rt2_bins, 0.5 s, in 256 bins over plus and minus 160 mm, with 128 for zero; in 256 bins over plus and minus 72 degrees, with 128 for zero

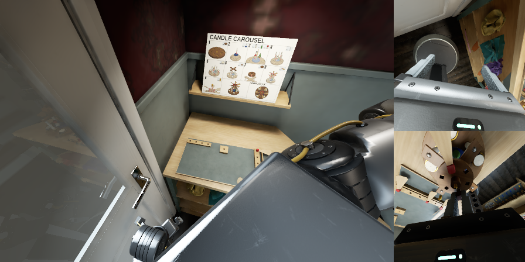R 6 -680 190, -1 20 -98, -100 -2 1, 11. L 253 -18 60, 13 -22 -97, 7 -97 23, 110. Base. Head -38 47. Camera 113 -48 748, 54 -42 -73, -62 -79 0

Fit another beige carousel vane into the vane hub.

0 126 127 121 128 128 140 254 128 128 128 128 128 128 0 128 128 128 128 128
